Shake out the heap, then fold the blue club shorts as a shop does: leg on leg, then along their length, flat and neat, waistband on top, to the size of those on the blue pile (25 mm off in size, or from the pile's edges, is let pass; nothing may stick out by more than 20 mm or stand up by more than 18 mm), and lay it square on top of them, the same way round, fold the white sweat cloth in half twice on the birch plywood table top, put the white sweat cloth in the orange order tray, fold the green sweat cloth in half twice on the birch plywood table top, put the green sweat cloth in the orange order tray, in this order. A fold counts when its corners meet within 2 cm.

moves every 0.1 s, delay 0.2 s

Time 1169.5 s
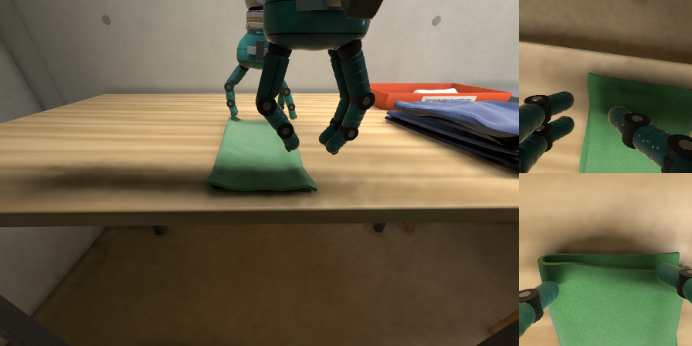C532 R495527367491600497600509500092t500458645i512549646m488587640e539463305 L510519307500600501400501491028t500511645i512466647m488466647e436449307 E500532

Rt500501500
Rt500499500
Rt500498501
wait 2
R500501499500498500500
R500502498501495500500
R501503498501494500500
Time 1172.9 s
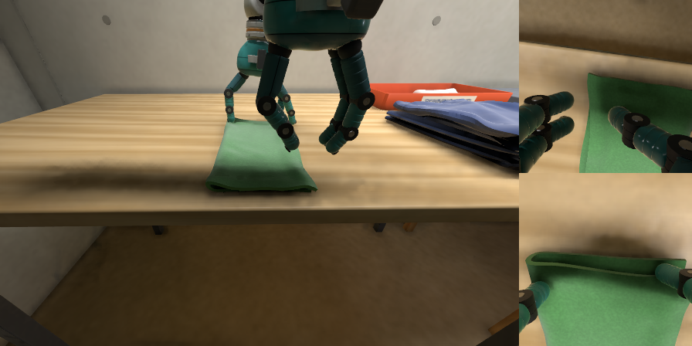C532 R496530366492600497599509508107t500444645i512549646m488587640e540465305 L510519307500600501400501491028t500511645i512466647m488466647e436449307 E500532

R500491500
R500492500
R500500500
hold
R500503500
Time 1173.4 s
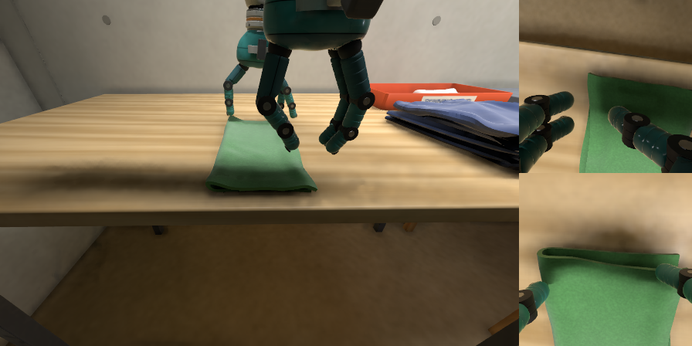C532 R496526366491600497599509508107t500444645i512549646m488587640e541463305 L510519307500600501400501491028t500511645i512466647m488466647e436449307 E500532

hold
hold
R500501500 L498506498504501506500
L496512497508502511500
R500502499 L495513496509503513500
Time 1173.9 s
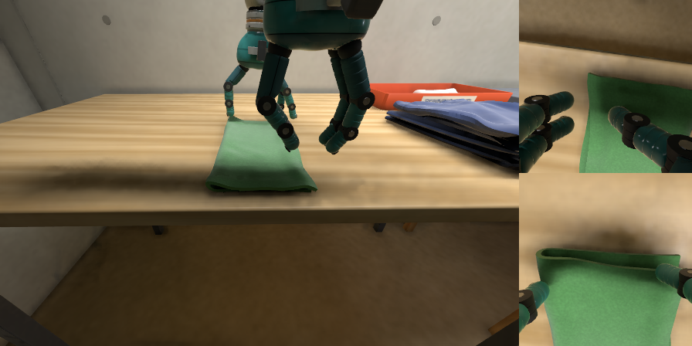C532 R495527367491600497599509508107t500444645i512549646m488587640e541463305 L509521306495600505400495492028t500511645i512466647m488466647e438449307 E500532

R500502499500499500500 L495512497509502513500
L497508498506501508500
L499503499502501503500
L499500500
hold
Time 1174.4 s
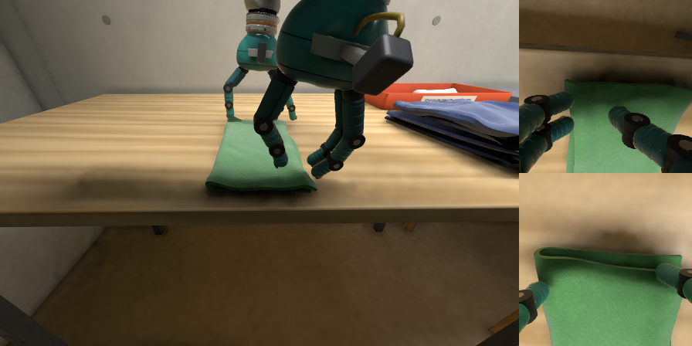C532 R495528366491600497599509509107t500444645i512549646m488587640e541464305 L507525305481597515402481494028t500511645i512466647m488466647e447448306 E500532

hold
R499502501500501501500
R499503502500502501500
R499504502500502501500
R500503502500502501500
R500503501500502502500
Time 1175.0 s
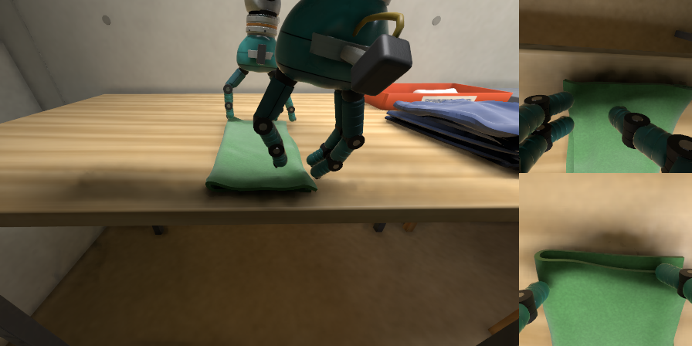C532 R495529367490599497599510507107t500444645i512549646m488587640e540464305 L507525305481597515402481494028t500511645i512466647m488466647e447448306 E500532

R500503501
R500504502500502501500
R499504502500502501500
R500500500500500500500
hold
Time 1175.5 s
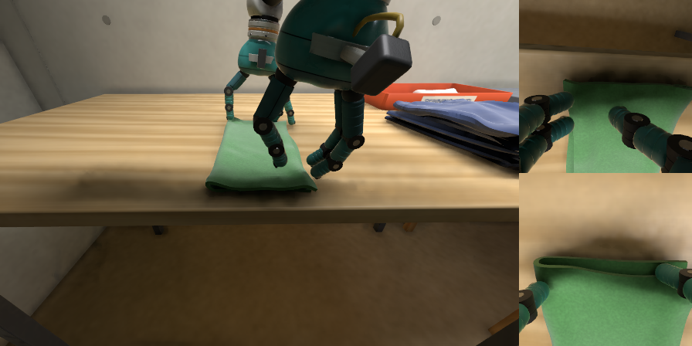C532 R495530368488599498599512503107t500444645i512549646m488587640e540465305 L507525305481597515402481494028t500511645i512466647m488466647e447448306 E500532

hold
hold
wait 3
L500501500
L500503500
L499505500
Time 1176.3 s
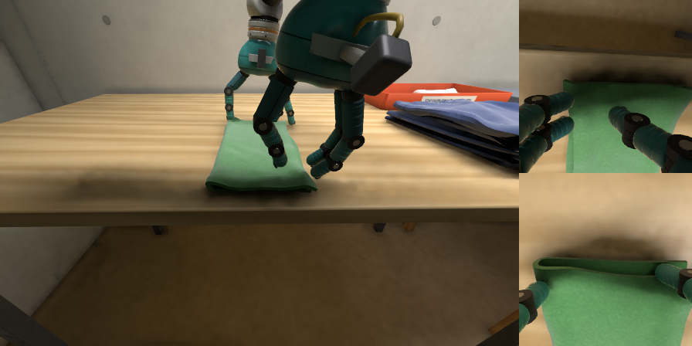C532 R495530367488599498599512504107t500444645i512549646m488587640e541465305 L507525305481597515402481494028t500511645i512466647m488466647e447448306 E500532

L499505501
L499505501
L500505501
L500505500
L500504500
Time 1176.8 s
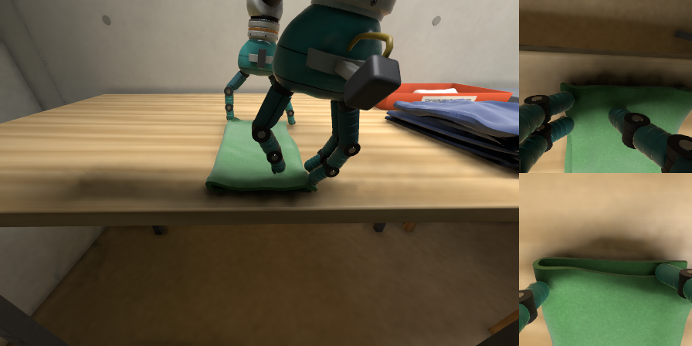C532 R495530367488599498599512504107t500444645i512549646m488587640e541465305 L507527306481597515402481494028t500511645i512466647m488466647e447450307 E500532

L500504500
L500505501
L500504501
R500500500 L500500500
hold
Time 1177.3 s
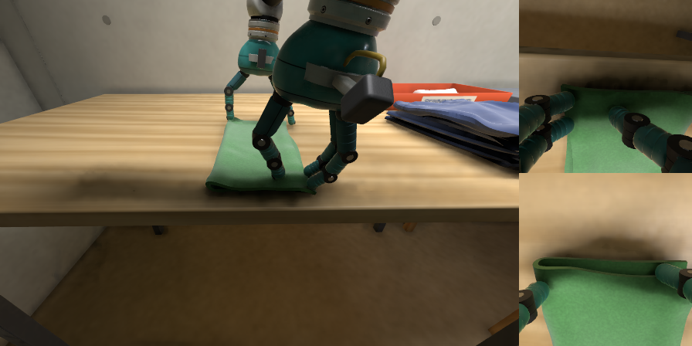C532 R495530367488599498599512504107t500444645i512549646m488587640e541465305 L507529306481597515402482494028t500511645i512467646m488466647e447451307 E500532

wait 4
R500501500
R500502500
hold
hold
hold
L500500499
L500500497
L500501497
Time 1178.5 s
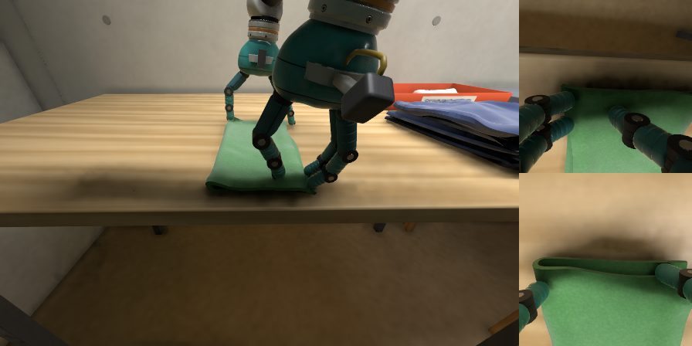C532 R495530367488599498599512504107t500444645i512549646m488587640e541465305 L507529306481597515402482494028t500511645i512467646m488466647e447451307 E500532

L500501497
L500501497
L500501497
L500501497
L499501497
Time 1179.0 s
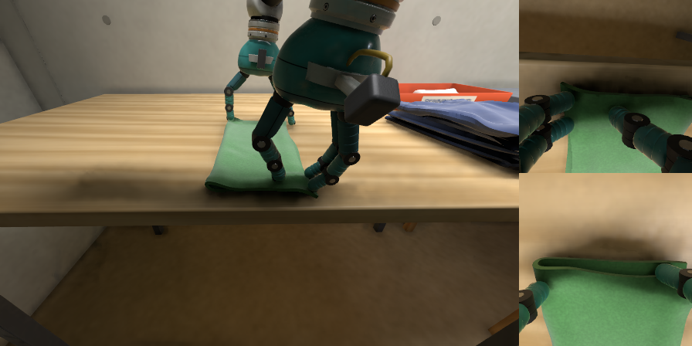C532 R495530367489599498599512504107t500444645i512549646m488587640e541465305 L507529304481597515402482494028t500511645i512466647m488466647e447451307 E500532

L499501497
L500501497
L500501497
hold
hold
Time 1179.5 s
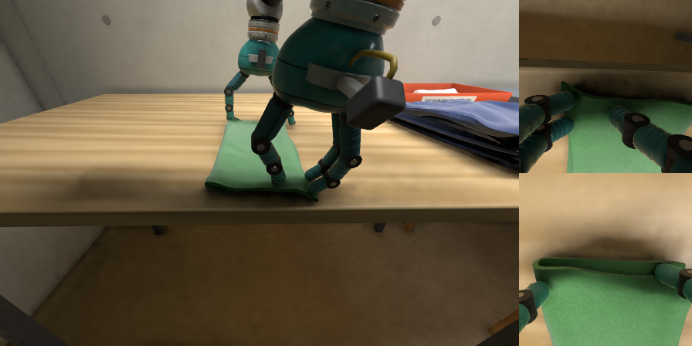C532 R495530367489599498599512504107t500444645i512549646m488587640e541465305 L507529303481597515402482493028t500511645i512466646m488466647e448451307 E500532

hold
L500498500
L500495500
L500493501
L500493502
L500493503
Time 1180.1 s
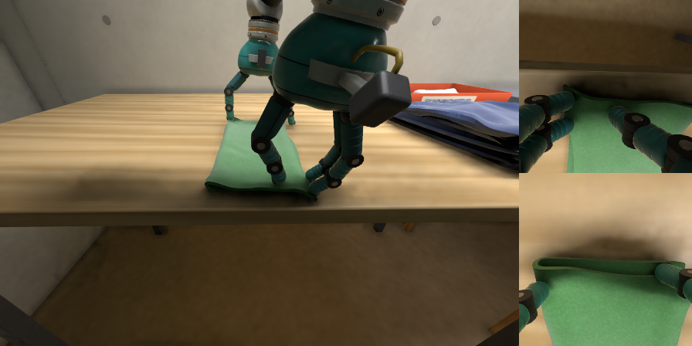C532 R495530367489599498599512504107t500444645i512549646m488587640e541465305 L507527302481597515402481494028t500511645i512466647m488466647e447450307 E500532

L500493503
L500496502
hold
hold
R500498500 L493495506498505497500
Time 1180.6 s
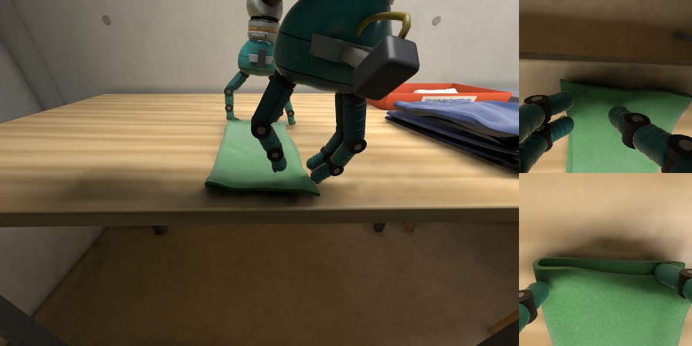C532 R495530367489599498599512504107t500444645i512549646m488587640e541465305 L507525303481597515402481494028t500511645i512466647m488466647e447449306 E500532

R500495500 L485489512495510494500
R499493501 L482487514494512492500
R499492500 L483488513494512492500
R500492500 L483488513494512493500
R501502500 L505503496502497502500
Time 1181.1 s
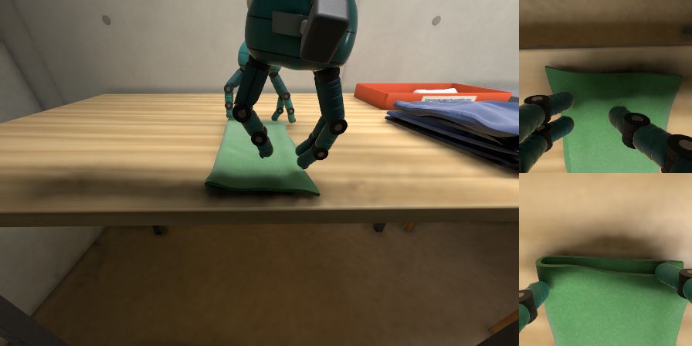C532 R495527367488599498599512504107t500444645i512549646m488587640e541464305 L500520309493599510401492511028t500511645i512466647m488466647e431448306 E500532

R500506500
hold
hold
hold
R501498499500503500500t500504500i500494500m500482506 L495498504499503500500t500518500i500506500m500506500
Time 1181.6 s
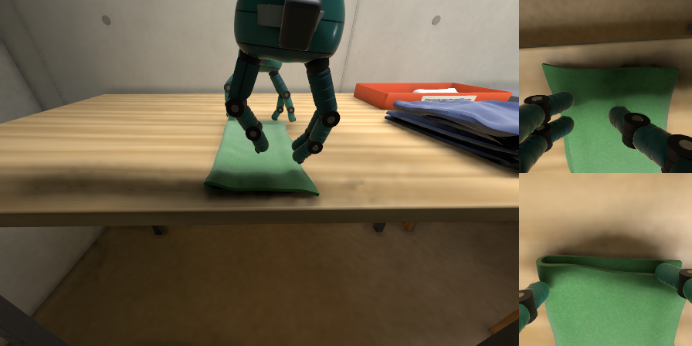C532 R495528368488599498599512504107t500444645i512549646m488587640e541464305 L501520308491599511401490508028t500511645i512466647m488466647e433448306 E500532

R504496499500508500500t500510500i500488500m500475506 L490496509498507500500
R506494498499512499500t500508500i500488500 L484494514498510499500
R506493497499514499500t500503500i500488500m500485501 L481493518498513498500
R507491498499516499500i500488500m500487500 L479492520497515499500
R508492498498518499500t500501500i500495500m500487500 L479493522497516499500
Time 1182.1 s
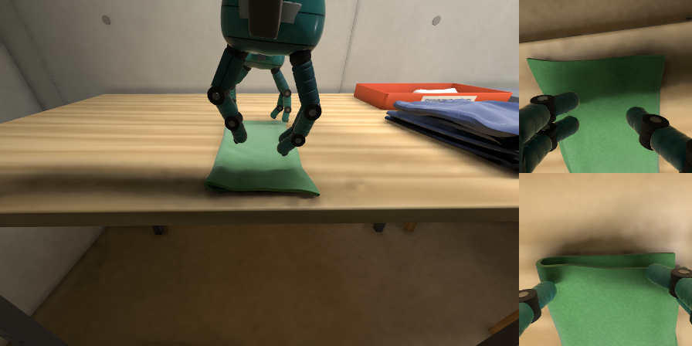C532 R497526367489599498599511491082t500452645i512538646m488563646e546462306 L496518312493599510402492520040t500528645i512471647m488471647e425447305 E500532

R508492498498519499500t500504500i500495500m500487500 L481493524497517499500
R506493498499518499500t500508500i500497500m500487500 L483494524497517499500
R507494499499518499500t500510500m500487500 L485496524497517499500
R507495499498518499500t500510500m500488500 L487498523498517498500e491500497
R506496499498518500500t500512500m500488500 L489499524498517498500
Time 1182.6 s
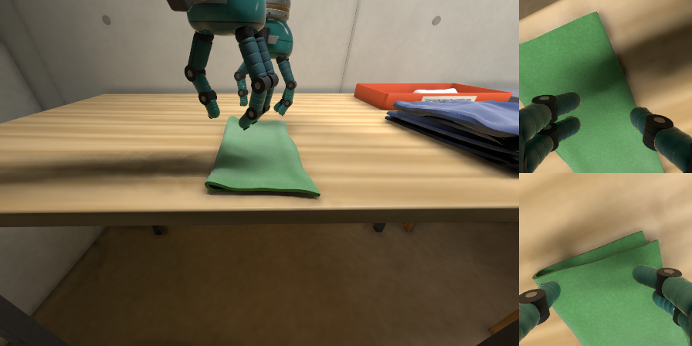C532 R501521366490600500589509455060t500458646i512529647m488542646e553460307 L485515326498600504415496552041t500529645i512472647m488471647e415448303 E500532

R504497499499518500500t500503500i500497500m500498500 L491499525499517499500
R505500499498518499500t500513497i500490498m500491499 L493501524499517499500
R505499500498519499500t500504500i500501500m500495500 L494501524499517498500
R504500500497518499500i500503500 L495502524499517498500
R504500501497518500500i500505501 L496502525500517499500
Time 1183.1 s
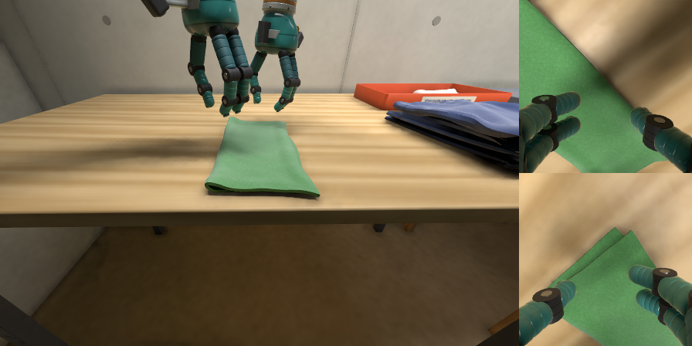C532 R504520365492600500571506430039t500471644i512523646m488531646e555458307 L481515338502600501433500574041t500529645i512472647m488471647e414450303 E500532

R504500501497518500500 L498502525500517499500
R505500502497518499500 L499503525500517498500
R504500502497518499500 L501505525499517498500
R504500502497518500500 L502507525498517498500
R503500502497518500500 L505510525497517498500
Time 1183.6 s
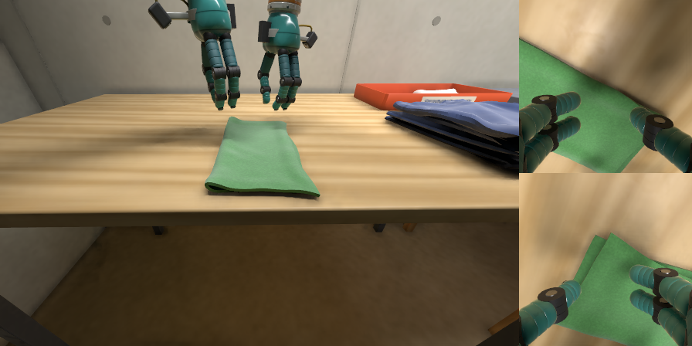C532 R506520366492600497540500408040t500471646i512528647m488528646e554459307 L480516352506600498463504593041t500529645i512472647m488471647e420454305 E500532

R503501502497518499500 L506513524497517498500
R501503502496516499500 L506514521498515498500
R499506502496513499500 L505513518498513498500
R498509503496509499500 L505510514499510498500
R498511502496506499500 L504507509500507499500
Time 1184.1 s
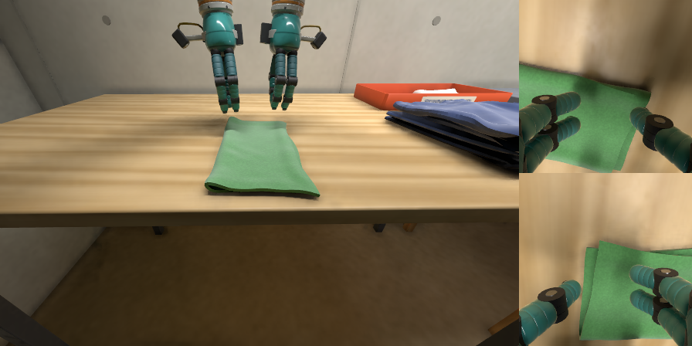C532 R507521367492599493512494401040t500471646i512528647m488528646e550460307 L482522363508599490489510599041t500529645i512472647m488471647e438461307 E500532

R499507501 L501503505500503500500
hold
R500500500
hold
hold
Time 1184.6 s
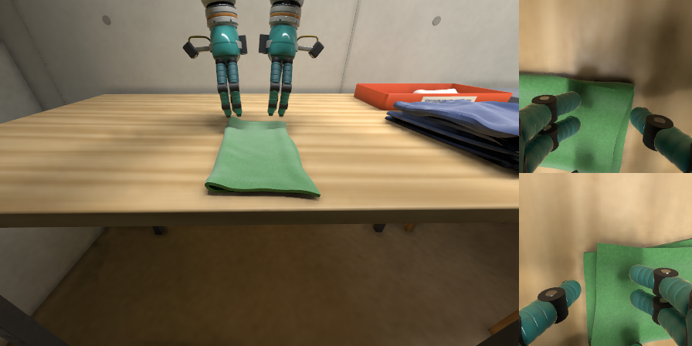C532 R507524367492599490504490401040t500471646i512528647m488528646e543462306 L484525367509599488498512599041t500529645i512472647m488471647e445462307 E500532

R501505501500501500500 L501505501
R501510501 L502509501501501500500
R501513500500501501500 L502511501
R501511500 L501510502
R501506500 L501507502
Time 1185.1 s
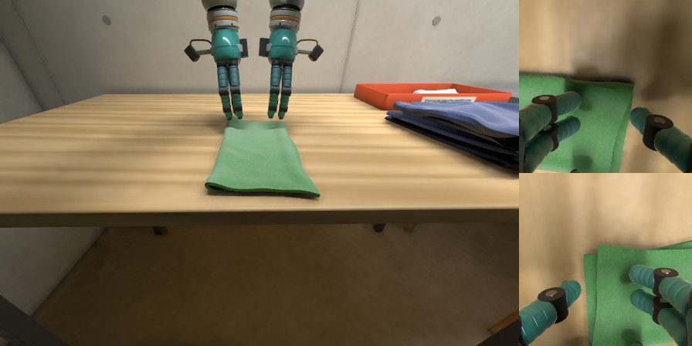C532 R507527368492599490503490401040t500471646i512528647m488528646e543464306 L484527367509599489498511599041t500529645i512472647m488471647e446464307 E500532

R500502500
hold
hold
hold
R500501501 L500501500
R500503501 L500503500
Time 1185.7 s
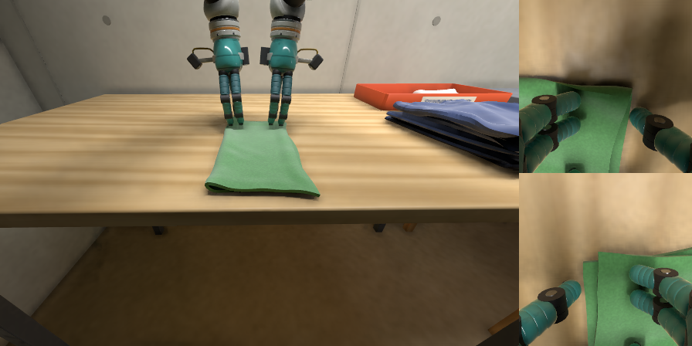C532 R507530368491599490503490401040t500471646i512528647m488528646e543465306 L484529368508599489498511599041t500529645i512472647m488471647e447465307 E500532

R499504501 L499504500500501499500
R499504500500500499500 L500504500
R500504500 L500504500
R500504501 L500504500
R500505501 L500504500
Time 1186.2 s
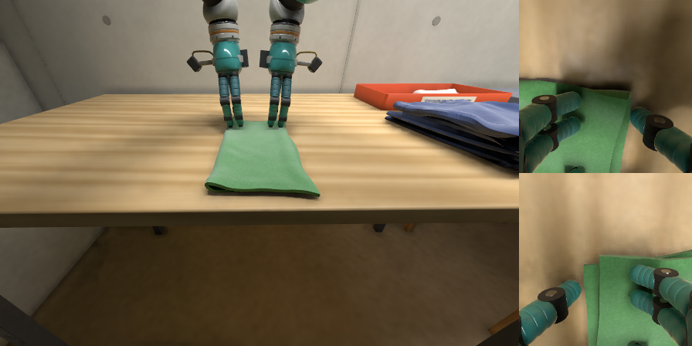C532 R507531368492599490503490401040t500471646i512528647m488528646e540466305 L484531367509599489499511599041t500529645i512472647m488472647e447466307 E500532

R500500500 L500500500
hold
hold
hold
Li500501500m500501500
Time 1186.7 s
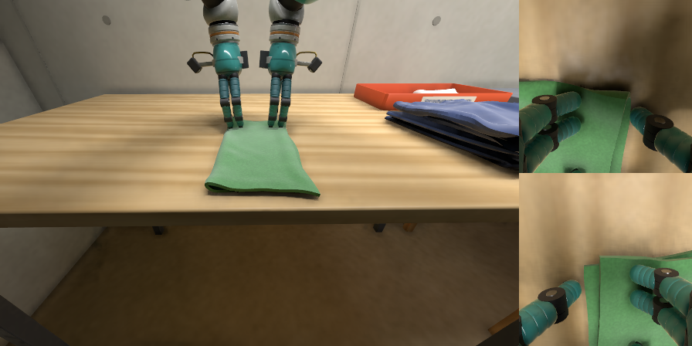C532 R507531368492599490503490401040t500471646i512528647m488528646e539466305 L484531367509599489499511599040t500529645i512472647m488472647e447466307 E500532

hold
Rt500505500i500495500m500495500 Lt500495500i500505500m500505500
L500501500
Rt500505500i500495500 L500502500i500505500m500505500
Rt500505500i500495500m500495500 Lt500495500i500505500m500505500
R500502501t500505500i500495500 L500502501i500505500m500505500
Rt500505500i500495500m500495500 Lt500495500i500505500m500505500
Rt500505500i500495500m500495500 Lt500495500i500505500m500506500
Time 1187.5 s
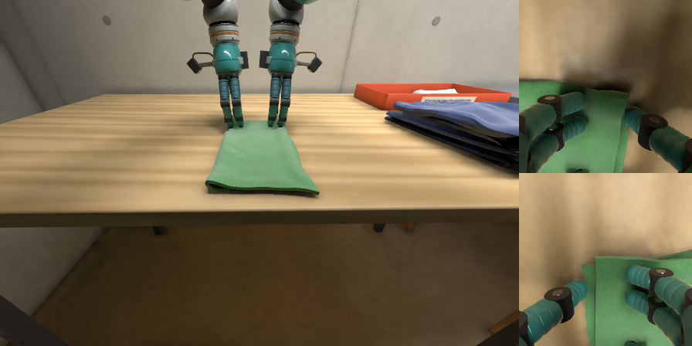C532 R507531368492599490503490401027t500479646i512522647m488522646e539466305 L484531367509599489499511599028t500522645i512477647m488478647e447466307 E500532

R500502501t500505500i500495500m500495500 L500503501t500495500i500505500m500506500
Rt500505500i500495500m500495500 Lt500495500i500506500m500506500
R500503501t500505500i500495500m500495500 Lt500495500i500506500m500506500
Rt500505500i500495500m500495500 Lt500495500i500506500m500507499
Rt500505500i500495500m500495500 L500503501t500495500i500506500m500507499
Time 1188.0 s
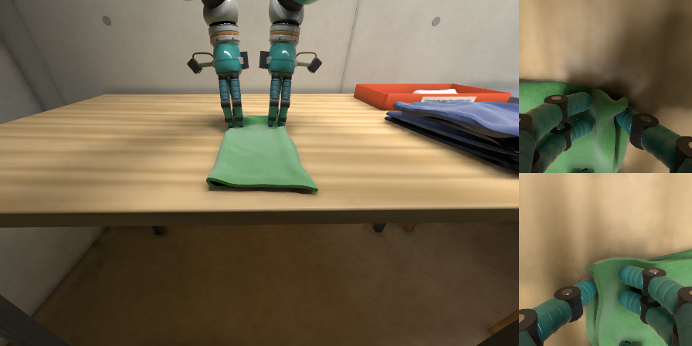C532 R507531368492599490503490401015t500485646i512518647m488517647e539466305 L484531367509599489499511599017t500516645i512482647m488483647e447466307 E500532

Rt500505500i500495500m500494500 Lt500495500i500506500m500507499
R500502501t500506500i500495500m500494500 Lt500494500i500506500m500506500
Rt500506499i500499500m500493499 Lt500494499i500502499m500506499
Rt500505499m500492499 L500503502t500493499i500501499m500507499
Rt500504498i500498499m500496498 Lt500493497i500507498m500507498
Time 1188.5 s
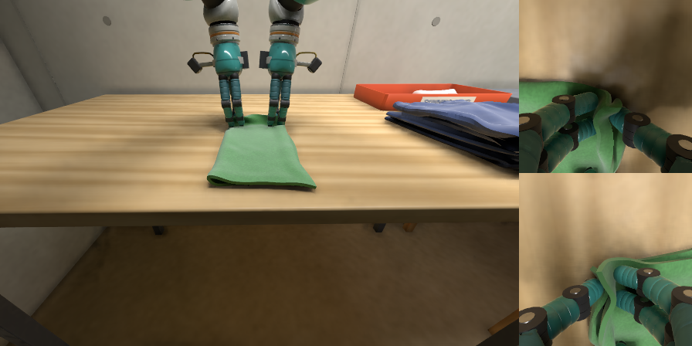C532 R507531368492599490503490401006t500490647i512514647m488513648e540466305 L484531367509599489499511599007t500511647i512486648m488488648e447466307 E500532

Rt500514494i500490497m500489495 L500502501t500482490i500516494m500516493
Rt500525486i500481492m500480490 Lt500472482i500525489m500524487
Rt500532479i500475488m500473486 Lt500469480i500526488m500526486
L499503501i500524488
hold
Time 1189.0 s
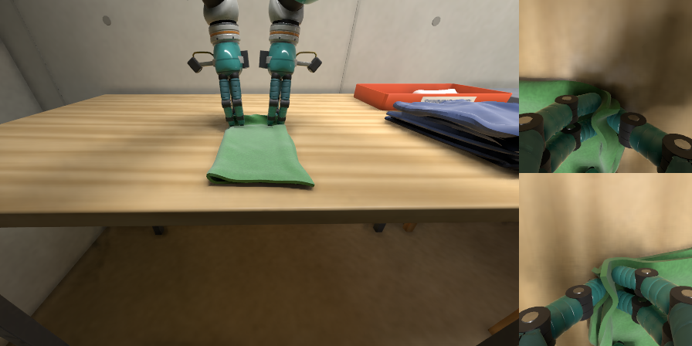C532 R507531368492599490503490401001t500493646i512511646m488511647e540466305 L485531367509599489499511599001t500508645i512490646m488491647e447466307 E500532

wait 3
R501498500501501500500 L499498500
R501493500502501500500 L499493499502499501500
R501490499502500500500 L500490499
R501489498502500500500 L499490498502500500500
R501489498502500500500 L499489497502500500500
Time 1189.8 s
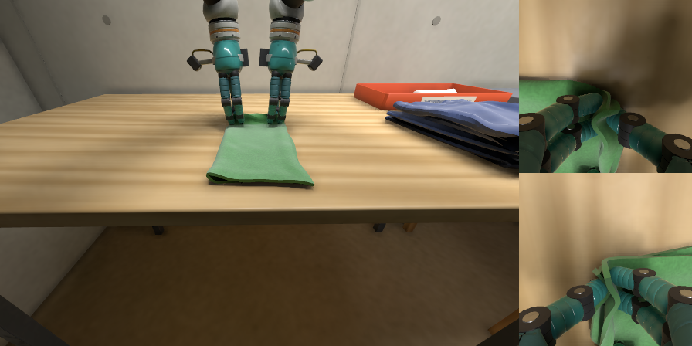C532 R507529368492599492502492400000t500493646i512511645m488511647e546464306 L484529367509599491499509600000t500508645i512490646m488491647e443465307 E500532

R501490499502500500500 L499490498502499500500
R501494499 L500494499
R501499499501501501500
hold
R501500500500500500500
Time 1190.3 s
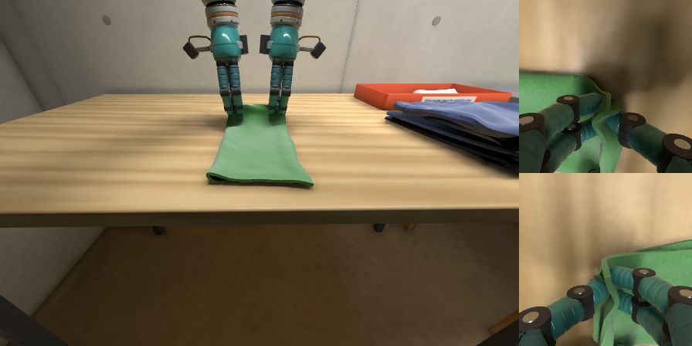C532 R507525367492600495502495400000t500493646i512510645m488511647e553461307 L484525366509599494498506600000t500508645i512490646m488491647e439462307 E500532

hold
R500497499 L499497499501500500500
R500492497502500500500 L500492497503500500500
R500485495505500500500 L501486495506500500500
R500481491508500500500 L501481490509499500500
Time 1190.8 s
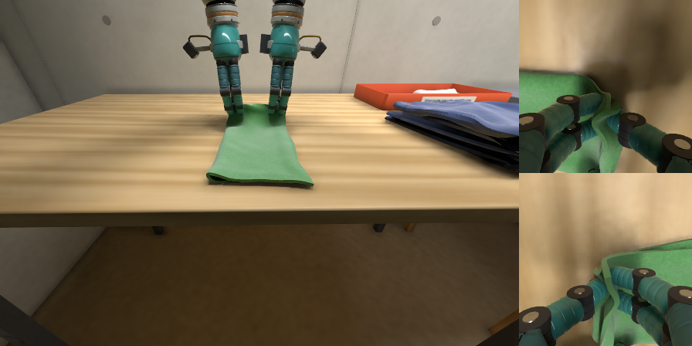C532 R507524367491600496502496400000t500493646i512510645m488511647e555460307 L484524366509599495498505600000t500508645i512490646m488491647e436461307 E500532

R499480486509500500500 L501479486510499500500
R499481482509500500500 L501482483509499500500e472484495
R500485480509501500500 L501486481509499500500
R501488477509501500500 L501489477509499501500
R500491476509500501500 L501491476508500500500
